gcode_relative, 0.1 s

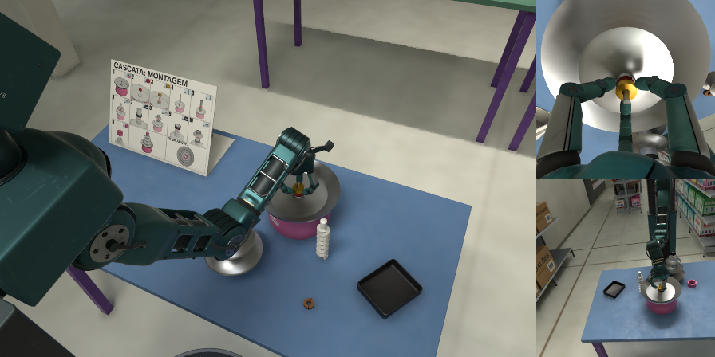R 590 -109 852, -1 -1 -100, -96 -27 1, 34, tips 0 -26 152, 21 12 152, -22 13 152. Camera -120 -413 1781, 57 32 -75, 42 -91 -7

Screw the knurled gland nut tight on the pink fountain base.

G91 G1 X-0.7 Y-0.1 Z-0.1 A-0.3 B0.0 C11.8 S43.4
